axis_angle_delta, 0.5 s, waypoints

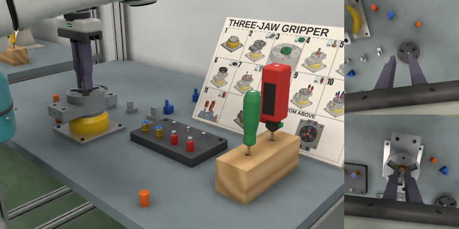R 330 84 128, -1 0 -100, -25 97 0, 15. L 403 299 175, 0 0 -100, -25 97 0, 30. Base. Camera 53 -853 414, 46 81 -37, 86 -50 -3

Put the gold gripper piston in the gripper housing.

right position: 0.0 0.0 -0.2; gripper: 3.0
base: 0.0 0.0 0.0
